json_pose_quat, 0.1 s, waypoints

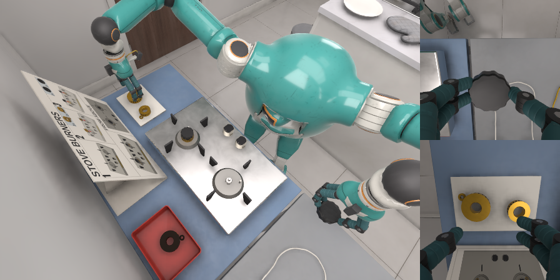R 325 -538 95, 0 0 -100, 28 96 0, 72, tips 0 -45 145, 12 44 147, -12 44 147. L 417 206 165, 0 0 -100, 40 92 0, 45, tips 0 32 145, 12 -29 146, -12 -31 146. Base. Camera 673 -34 721, -44 -20 -88, -49 87 4
{"right": {"position": [0.325, -0.538, 0.095], "rotation": [0.000, 0.141, 0.990, 0.000], "gripper": 0.072, "thumb": [0.000, -0.045, 0.145], "index": [0.012, 0.044, 0.147], "middle": [-0.012, 0.044, 0.147]}, "left": {"position": [0.417, 0.206, 0.165], "rotation": [0.002, 0.204, 0.979, 0.001], "gripper": 0.045, "thumb": [0.000, 0.032, 0.145], "index": [0.012, -0.029, 0.146], "middle": [-0.012, -0.031, 0.146]}, "base": [0.000, 0.000, 0.000]}

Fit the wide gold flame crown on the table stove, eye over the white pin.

{"right": {"position": [0.325, -0.539, 0.095], "rotation": [0.000, 0.141, 0.990, -0.001], "gripper": 0.073, "middle": [-0.012, 0.045, 0.147]}, "left": {"position": [0.411, 0.217, 0.165], "rotation": [-0.002, 0.187, 0.982, 0.002], "gripper": 0.031, "thumb": [0.000, 0.013, 0.140], "index": [0.012, -0.016, 0.142], "middle": [-0.012, -0.014, 0.141]}, "base": [0.000, 0.000, -0.028]}
